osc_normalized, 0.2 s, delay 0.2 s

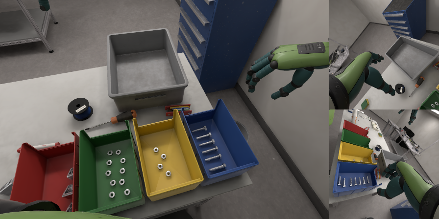R 445 -156 274, -3 15 -99, 10 98 14, 43, tips 15 18 124, 21 76 125, 4 76 125, -12 76 122, -27 78 109. L 455 320 444, 0 0 -100, -99 -15 0, 96, tips 15 12 123, 21 -106 124, 4 -106 125, -13 -107 122, -28 -104 102. Camera 120 17 590, 55 13 -82, 23 -97 0

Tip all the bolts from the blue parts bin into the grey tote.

[-0.070, 0.015, -0.137, 0.029, -0.011, 0.235, 0.10, 0.000, 0.000, 0.000, 0.000, 0.000, 0.000, 0.000, 0.000, 0.000, 0.000, 0.000, 0.000, 0.000, 0.000, 0.000, 0.000, 0.000, 0.000, 0.000, 0.000, 0.000, -1.00, 0.000, 0.000, 0.000, 0.000, 0.000, 0.000, 0.000, 0.000, 0.000, 0.000, 0.000, 0.000, 0.000, 0.000, 0.000]
